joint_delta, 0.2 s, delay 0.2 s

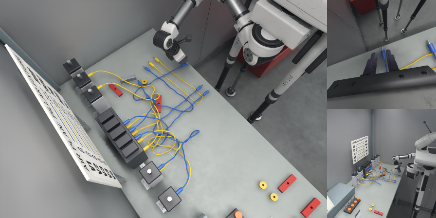R joints 108 107 -94 124 115 -105 -155, 409 -264 952, -49 9 -87, 17 98 0, 26. Torso joints 634. Base. Camera 885 192 1846, -23 -32 -92, -76 64 -3

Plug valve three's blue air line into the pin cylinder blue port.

R498497484503487511495500
